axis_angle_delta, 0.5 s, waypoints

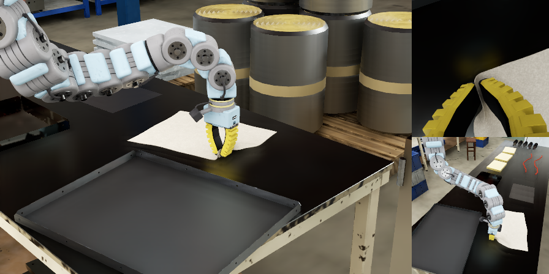R 609 -173 19, 0 0 -100, -17 99 0, 1. Camera -415 -1233 729, 61 67 -41, 73 -68 -2

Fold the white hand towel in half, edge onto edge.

position: 0.0 0.0 0.0; gripper: 0.1
